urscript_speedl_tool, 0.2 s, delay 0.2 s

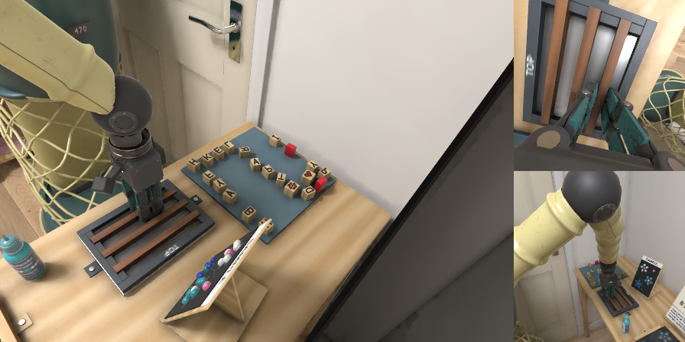R -168 507 383, 0 100 0, -73 1 68, 18. Camera 536, 7 71 70, 99 -10 0

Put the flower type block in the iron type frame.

speedl(in_tool([0.003, 0.000, -0.030, 0.00, 0.00, 0.00]), a=5)
rq_move(213)
